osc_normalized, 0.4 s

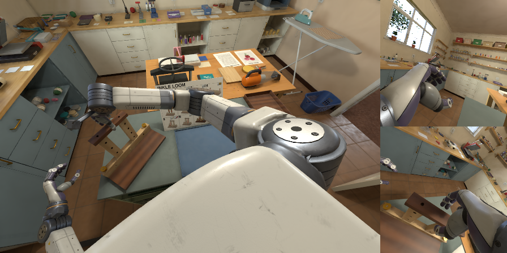R 588 47 1144, 1 0 -100, 92 40 1, 51, tips 15 14 124, 24 79 125, 6 80 125, -10 40 65, -22 40 57. L 581 290 1006, 68 -67 -31, -70 -46 -55, 46, tips 15 -16 124, 20 -77 125, 4 -77 125, -13 -78 121, -28 -80 109. Base. Camera 107 -43 1611, 45 -34 -83, -61 -79 0

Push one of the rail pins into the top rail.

[0.004, 0.005, 0.141, 0.000, 0.000, 0.000, -0.05, 0.000, 0.000, 0.000, 0.000, 0.000, 0.000, 0.000, 0.000, 0.000, 0.000, 0.000, 0.000, 0.000, 0.000, 0.000, 0.000, 0.000, 0.000, 0.000, 0.000, 0.000, 0.03, 0.000, 0.000, 0.000, 0.000, 0.000, 0.000, 0.000, 0.000, 0.000, 0.000, 0.000, 0.000, 0.000, 0.000, 0.000, 0.000, 0.000, 0.000]
